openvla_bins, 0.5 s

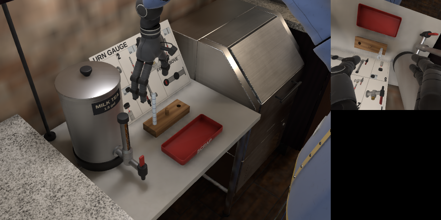R -42 -92 1071, 1 75 66, -51 57 -64, 136, tips 0 -80 177, 15 78 179, -15 78 179. Camera 891, -1 -75 -66

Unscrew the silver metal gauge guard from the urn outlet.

121 143 47 130 177 173 174 128 137 128 128 112 127 128 112 127
